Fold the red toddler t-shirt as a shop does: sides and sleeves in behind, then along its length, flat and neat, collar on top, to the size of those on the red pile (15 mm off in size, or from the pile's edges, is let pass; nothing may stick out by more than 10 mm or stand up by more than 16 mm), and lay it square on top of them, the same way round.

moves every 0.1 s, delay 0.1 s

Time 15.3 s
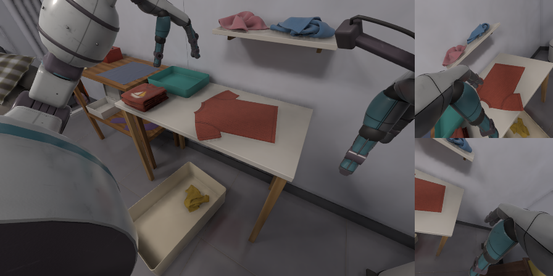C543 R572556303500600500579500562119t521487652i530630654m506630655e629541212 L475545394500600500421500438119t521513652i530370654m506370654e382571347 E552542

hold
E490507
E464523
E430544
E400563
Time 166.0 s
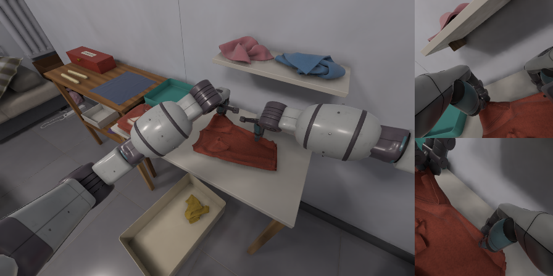C548 R557650385500600500529500596000t521547655i530568656m505566655e632567281 L515625400508597525472526408000t516447651i532439653m506432656e411618305 E512548

Rt501514496i499490497m501496498
Rt503529490i499481493m501492495
Rt505542482i498474488m501488493
Rt505542481m501488493
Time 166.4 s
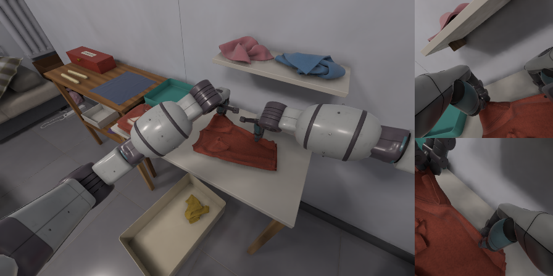C548 R557650385500600500529500596000t521547655i531565656m506563654e632567281 L515625400508597525472526408000t516447651i532439653m506432656e411618305 E512548

Ri497473487
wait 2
Rt505540482
hold
L499500499
R501498501500499500500e500495501 L499500497501502500500
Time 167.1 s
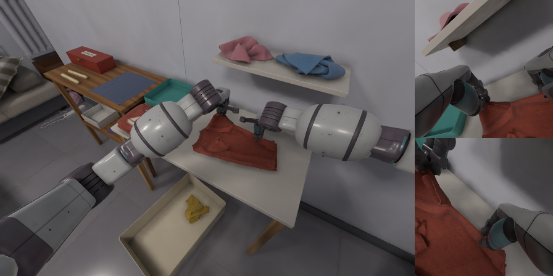C548 R557650385500600500529500596000t521549654i530566656m506562654e632567281 L515625400508597525472526408000t516447651i532439653m506432656e411618305 E512548

R501495502501499500500 L498500494501503500500
R501493503502499499500 L497500493501503500500
R501494502502498499500 L497501492502504499500
R501493503502497499500 L497500491502505499500
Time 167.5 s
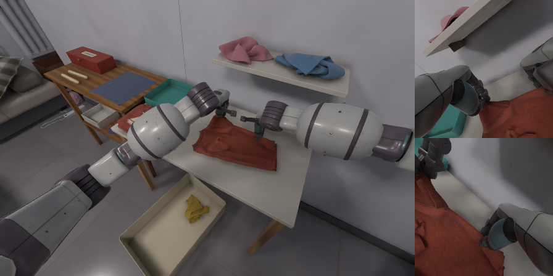C548 R558648386501600502528498596000t521549654i530566656m506562654e632566281 L515625398509596526468528409000t516447651i532439653m506432656e409618303 E512548

R501494502502498500500 L497500490502504499500
R500496501503498500500 L496500490502504499500
R500497499503498499500 L496501489502503499500
R500498498504498499500 L496503488502502499500
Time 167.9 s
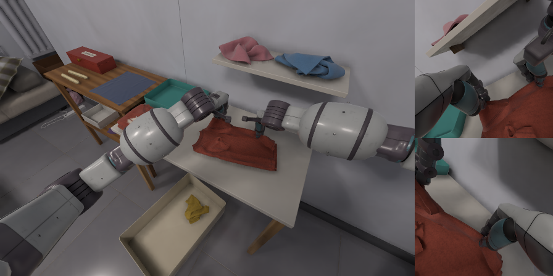C548 R558646387501600506524494597000t521549654i530566656m506562654e633565280 L513625394512595529463531412000t516447651i532439653m506432656e403619300 E512548

R500498497504498499500 L496505487502501499500
R500499496504498499500 L495506488502501499500
R499498496504498499500 L496507487502501499500
R498500495505498499500 L496509487502501499500e487503488
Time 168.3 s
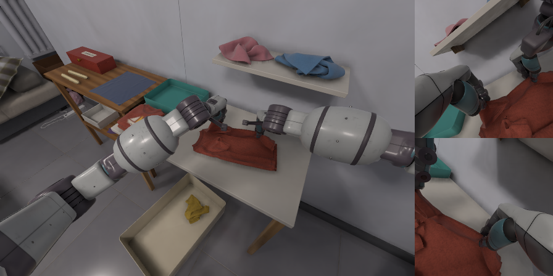C548 R558645386503599512521488597000t521549654i530566656m506562654e635566277 L511627388514594532462535414000t516447651i532439653m506432656e398621294 E512548

R498500495505498499500 L495510487502501499500e487503488
R499501494505498499500 L495510488502501499500
R499501495505498499500 L496510488502501499500
R499502495505499499500 L496510488
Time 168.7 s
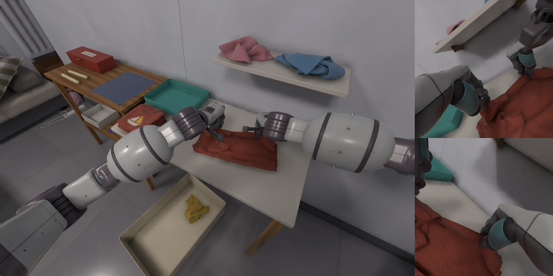C548 R557645384504598518518481596000t521549654i530566656m506562654e637567275 L510631383516593534461538416000t516447651i532439653m506432656e394622290 E512548

R500502495505499499500e503503495 L496510489501500499500
R499503494505499499500e504503494 L496511490502500499500
R499503494505499499500 L497512490
R499504494505499499500 L497512490501500499500
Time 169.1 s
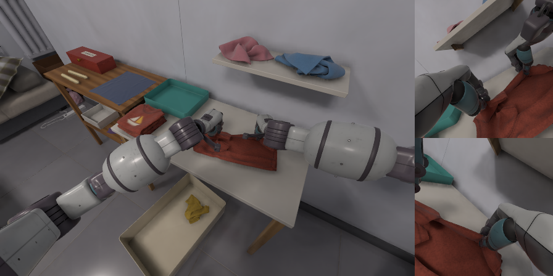C548 R557645382505597526517474595000t521549654i530566656m506562654e638569273 L508635379517592536461540417000t516447651i532439653m506432656e391625284 E512548

R499503495505499500500 L497512491501500499500
R499504495505499500500 L497512492502500499500
R499504496504499499500 L498511492
R499504496504500499500 L498511493
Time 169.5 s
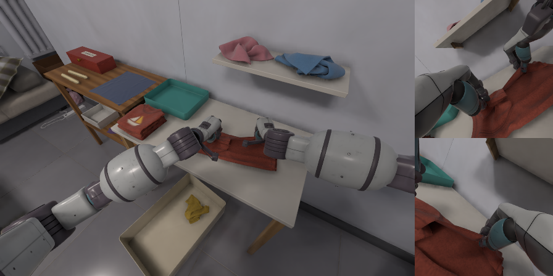C548 R557647380505595532515467593000t521549654i530566656m506562654e639572270 L507640375518591538462542418000t516447651i532439653m506432656e389627279 E512548

R499503497504500499500 L498510495
R499505496504500499500 L498510496
R499505496504500500500 L499509496
R499505497503500500500 L499509496
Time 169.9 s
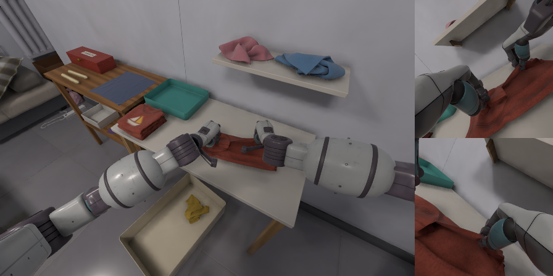C548 R556648379506592537515462591000t521549654i530566656m506562654e639575268 L506644373518591538462542418000t516447651i532439653m506432656e388629275 E512548

R499504498503500499500 L499508496
R499503498503500499500 L499506497
R499503498 L499505499
hold
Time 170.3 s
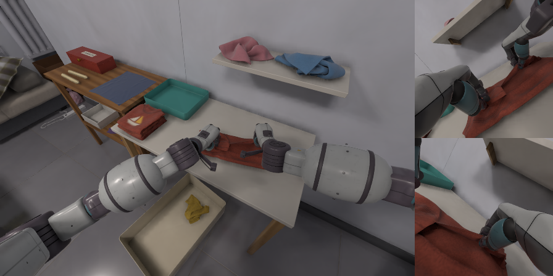C548 R556650378507591541514458590000t521549654i530566656m506562654e639578267 L506647372518591538462542418000t516447651i532439653m506432656e387630273 E512548

L500501500
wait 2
R500499501 L501497501
R501498502498500501500e500493503 L502493504e501496509
R501497504497500501500 L504489506
